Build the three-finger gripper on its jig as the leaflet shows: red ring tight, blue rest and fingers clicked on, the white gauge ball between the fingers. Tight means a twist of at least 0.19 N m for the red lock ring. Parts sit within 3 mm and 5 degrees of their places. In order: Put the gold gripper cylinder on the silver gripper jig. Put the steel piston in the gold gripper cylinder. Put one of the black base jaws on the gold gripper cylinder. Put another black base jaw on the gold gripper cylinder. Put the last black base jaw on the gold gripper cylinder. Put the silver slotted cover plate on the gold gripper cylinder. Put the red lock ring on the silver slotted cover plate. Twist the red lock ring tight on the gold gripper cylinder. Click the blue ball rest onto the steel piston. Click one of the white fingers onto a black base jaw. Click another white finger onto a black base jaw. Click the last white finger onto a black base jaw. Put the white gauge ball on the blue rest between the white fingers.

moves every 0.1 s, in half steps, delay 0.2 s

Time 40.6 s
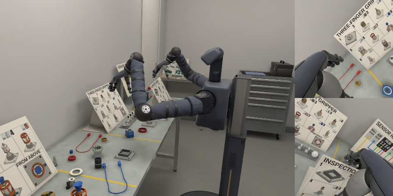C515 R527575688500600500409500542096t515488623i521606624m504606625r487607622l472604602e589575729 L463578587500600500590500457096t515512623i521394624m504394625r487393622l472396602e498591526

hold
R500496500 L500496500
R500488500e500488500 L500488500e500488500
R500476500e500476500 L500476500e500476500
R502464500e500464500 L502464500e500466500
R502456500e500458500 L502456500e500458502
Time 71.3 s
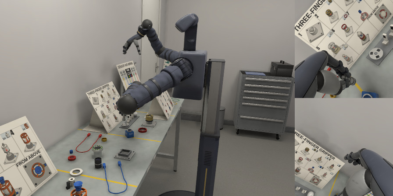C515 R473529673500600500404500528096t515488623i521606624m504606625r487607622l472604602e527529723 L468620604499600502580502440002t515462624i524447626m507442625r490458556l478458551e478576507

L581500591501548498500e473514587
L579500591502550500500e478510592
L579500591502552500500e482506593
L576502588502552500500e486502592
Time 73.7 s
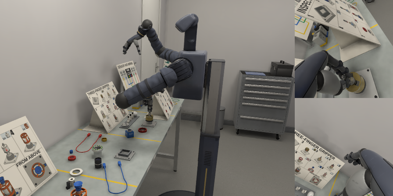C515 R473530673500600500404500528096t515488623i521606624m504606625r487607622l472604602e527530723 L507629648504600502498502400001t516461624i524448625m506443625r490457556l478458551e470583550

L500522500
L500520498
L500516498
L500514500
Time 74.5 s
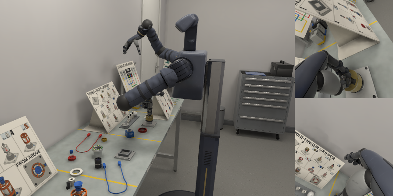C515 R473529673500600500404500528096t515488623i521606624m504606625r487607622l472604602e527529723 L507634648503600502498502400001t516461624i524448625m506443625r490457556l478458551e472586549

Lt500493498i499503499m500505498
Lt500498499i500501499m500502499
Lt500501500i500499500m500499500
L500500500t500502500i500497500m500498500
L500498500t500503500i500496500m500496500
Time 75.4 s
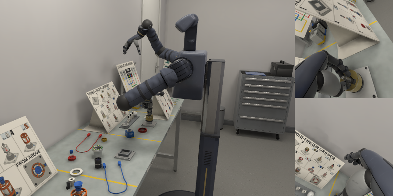C515 R473530673500600500404500528096t515488623i521606624m504606625r487607622l472604602e527530723 L507634648504600502498502400008t516465624i525444625m506439625r490457556l478458551e472586549

L500472500t499504500r500501504l500500504e489480507
L500474498l500500502
L491462488r500500502l500500502
L479446474498498500500
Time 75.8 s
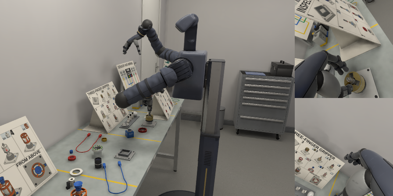C515 R473529673500600500404500528096t515488623i521606624m504606625r487607622l472604602e527530723 L507628648503600502498502400030t516475624i524430625m506430625r490459562l479460556e470582550

L464432455r500500502
L452426442499496502500r500500502l500500501
L448424435499496502500r500500502
L447426431498496500500
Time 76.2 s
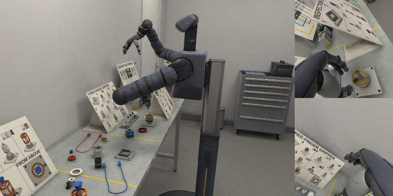C515 R473530673500600500404500528096t515488623i521606624m504606625r487607622l472604602e527530723 L503617643503600501499501400031t515476624i524430625m506430625r490460564l479460558e466576545

L447424431498494500500l500501501
L448424433
L450426434498496500500
L451430436498496500500
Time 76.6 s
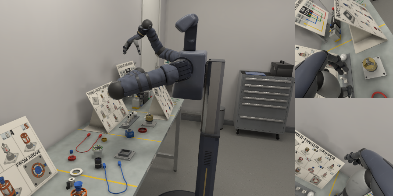C515 R473530673500600500404500528096t515488623i521606624m504606625r487607622l472604602e527530723 L490599627501600501503501400031t515476624i524430625m506430625r490460566l478461559e465560524

L457440445499496502500l501500500e517456438
L463450454e517462452
L473460466
L479470474
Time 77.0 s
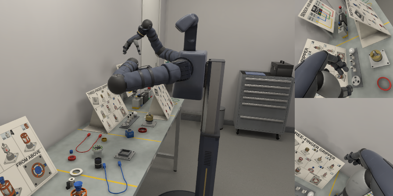C515 R473529673500600500404500528096t515488623i521606624m504606625r487607622l472604602e527529723 L480586615500600501506501400031t515476624i524430625m506430625r490460566l478461560e467553513

L488482486
hold
L500500500
L500502500500498500500
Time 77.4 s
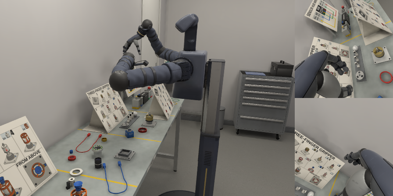C515 R473529673500600500404500528096t515488623i521606624m504606625r487607622l472604602e527530723 L476579609500600500506500400031t515476624i524430625m506430625r490460566l479461560e470549507

hold
L500500500
R500498500 L500498500
R500490500e500490500 L500490500e499488502
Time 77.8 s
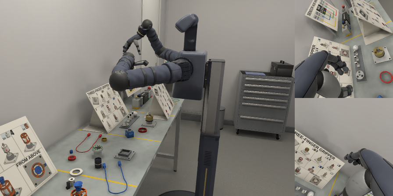C515 R473529673500600500404500528096t515488623i521606624m504606625r487607622l472604602e527530723 L476579609500600500507500400031t515476624i524430625m506430625r490460566l479461560e470549507

R500476500e500476500 L500476500e500474502
R502460500e500462500 L500460500e500462502
R502450500e500452500 L502450500e499456502
R502448500e500452498 L502448500e499454502
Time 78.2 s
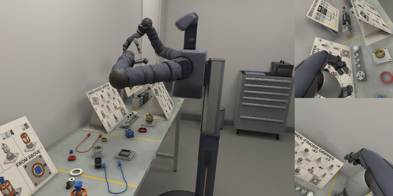C515 R473524673500600500404500528096t515488623i521606624m504606625r487607622l472604602e527525723 L475574609500600500507500400031t515476624i524430625m506430625r490460566l479461560e470544507

R500458500e498460499 L500456500e499458502
R500462500e500462500 L500462500e500460500
R500462500e500460500 L500462500e500460500
R500464500e500464502 L500466500e500462500
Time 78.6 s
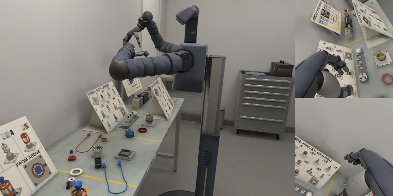C515 R473514673500600500404500528096t515488623i521606624m504606625r487607622l472604602e527515723 L476564609500600500506500400031t515476624i524430625m506430625r490460566l479461560e470534508

R500478500e503474503 L500478500e502470500
hold
R500500500
hold
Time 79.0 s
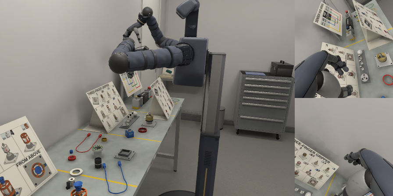C515 R473509673500600500404500528096t515488623i521606624m504606625r487607622l472604602e527510723 L476559609500600500507500400031t515476624i524430625m506430625r490460566l479461560e470529507

hold
hold
B500500499
B500500495
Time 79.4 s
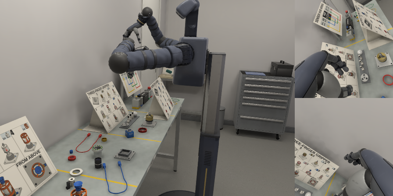C515 R473510673500600500404500528096t515488623i521606624m504606625r487607622l472604602e527510723 L476560609500600500507500400031t515476624i524430625m506430625r490460566l479461560e470528507

B500500488
B500500481
B500500475
R503500503 B500500469
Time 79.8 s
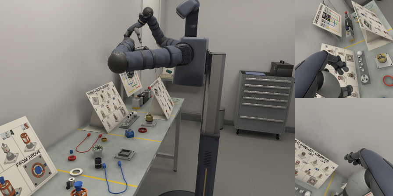C515 R475509675500600500405500530096t515488623i521606624m504606625r487607622l472604602e529510724 L476559611500600500504500400031t515476624i524430625m506430625r490460566l479461560e468528509

B500500462
L502498501 B500500456
B500500451
L500500502 B500500446
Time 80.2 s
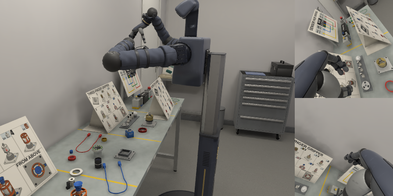C515 R483510685500600500408500539096t515488623i521606624m504606625r487607622l472604602e541510727 L478559621500600500494500400031t515476624i524430625m506430625r490460566l479461560e461528519

R502500501 B500500441
B500500437
R502498501 L502500501500502500500 B500500433
B500500429
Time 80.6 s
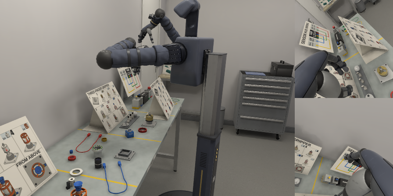C515 R499510699500600500416500554096t515488623i521606624m504606625r487607622l472604602e563510731 L483560637500600500478500403031t515476624i524430625m506430625r490460566l479461560e450528538

B500500425
R502500500 B500500422
B500500419
B500500417
